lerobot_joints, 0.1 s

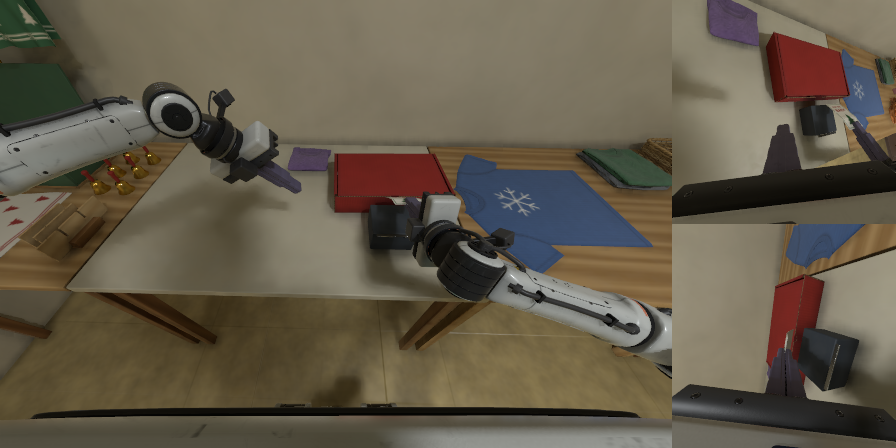R joints 39 47 -64 134 -7 -82 -16, 523 -177 171, 91 -1 -42, -42 1 -91, 0. L joints 86 47 -84 100 92 -56 55, 552 95 199, 31 -52 -80, -3 -84 53, 0. Torso joints 339. Base. Head 0 50. Camera 147 0 543, 64 0 -77, 0 -100 0
{"right_j1.pos": 38.8, "right_j2.pos": 47.1, "right_j3.pos": -64.0, "right_j4.pos": 133.7, "right_j5.pos": -6.6, "right_j6.pos": -82.5, "right_j7.pos": -16.2, "right_grip.pos": 0, "left_j1.pos": 86.0, "left_j2.pos": 47.2, "left_j3.pos": -84.3, "left_j4.pos": 100.2, "left_j5.pos": 92.2, "left_j6.pos": -56.5, "left_j7.pos": 55.3, "left_grip.pos": 0, "t1.pos": 338.6, "forward.pos": 0.0, "left.pos": 0.0, "turn_left.pos": 0.0, "pan.pos": -0.1, "tilt.pos": 49.9}

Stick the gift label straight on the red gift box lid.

{"right_j1.pos": 38.8, "right_j2.pos": 47.0, "right_j3.pos": -64.0, "right_j4.pos": 133.4, "right_j5.pos": -6.5, "right_j6.pos": -82.3, "right_j7.pos": -16.3, "right_grip.pos": 0, "left_j1.pos": 85.9, "left_j2.pos": 47.0, "left_j3.pos": -84.3, "left_j4.pos": 99.8, "left_j5.pos": 92.4, "left_j6.pos": -56.5, "left_j7.pos": 55.0, "left_grip.pos": 0, "t1.pos": 338.6, "forward.pos": 4.1, "left.pos": 0.0, "turn_left.pos": 0.0, "pan.pos": -0.1, "tilt.pos": 49.8}
